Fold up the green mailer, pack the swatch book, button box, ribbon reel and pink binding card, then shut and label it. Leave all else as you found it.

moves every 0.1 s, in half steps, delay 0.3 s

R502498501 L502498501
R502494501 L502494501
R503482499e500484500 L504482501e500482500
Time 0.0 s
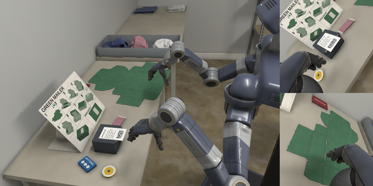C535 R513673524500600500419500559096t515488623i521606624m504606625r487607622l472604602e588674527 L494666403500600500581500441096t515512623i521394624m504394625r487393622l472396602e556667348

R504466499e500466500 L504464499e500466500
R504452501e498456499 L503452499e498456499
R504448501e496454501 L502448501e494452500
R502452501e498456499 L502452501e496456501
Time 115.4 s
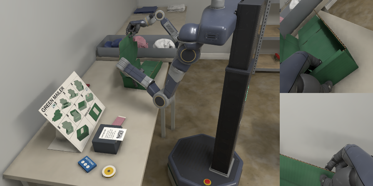C535 R473635610442575468419451530000t517543621i516557624m506545562r489544556l478542551e568672606 L478700561500600502461502408003t516455621i521437625m504437624r487437621l473437608e517681492

R516532491511498531500i502490496
R511540493511500531500t498505498i502489496
R507546492509500530500t500505498i502490497
R503550492509498528500
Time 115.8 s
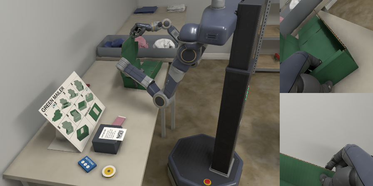C535 R478636609425561475434429524000t517544622i516558624m506545562r489544556l478542551e581681596 L478700561499600502461502408003t516455621i521437625m504437624r487437621l473437608e517681492

R493552496509498528500
R486550497509498530500t500503499
R481548500509498530500
R480544504510498527500
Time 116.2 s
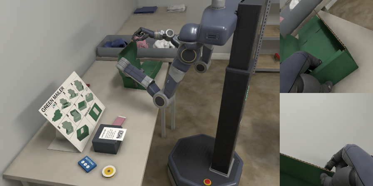C535 R479642608412543480454413516000t517546621i516559625m506545562r489544556l478542551e593686586 L478700561500600502461501408003t516455621i521437625m504437624r487437621l473437608e517681492

R485528501507500517500t500505498
R492512499
Rt501506498
hold
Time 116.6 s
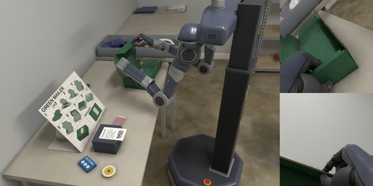C535 R476649609405526482472405511000t516544622i517558625m506545562r489544556l478542551e594686584 L478700561500600502461502408003t516455621i521437625m504437624r487437621l473437608e517681492

R497502497499500496500t501504498i501492497
R497490495496498486500t500502499i500497499 L501518498
R500476494492498474500t500499500i500501500 L501516498
R502466494489498469500t500498500i500502500 L501514498
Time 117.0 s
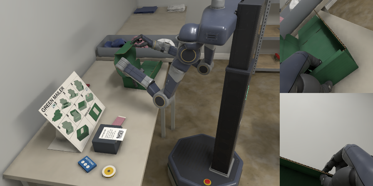C535 R476649609406528482470405511000t516544622i517558624m506545562r489544556l478542551e594686584 L478700561500600502461502408003t516455621i521437625m504437624r487437621l473437608e517681492

R501464496487500468500t500496500i500503500e478492539 L501512498
R499466497488500466500t500496500i500504500 L503508499
R501468503487502468500t499483502i499512501m500499505r500498503l501499504 L503506499
R511480529490502480500t499475503i499519501m500499506r501496504l500499503 L501506496
